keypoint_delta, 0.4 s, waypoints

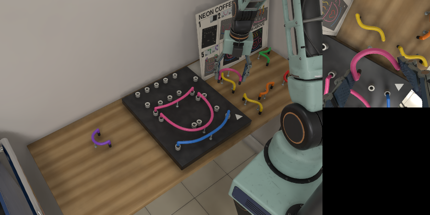R 262 802 877, 1 100 -1, 99 -1 -13, 89. Base. Camera 1695, 0 75 67, 100 0 0

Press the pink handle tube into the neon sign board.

R468503482523501545479500455 B500500500
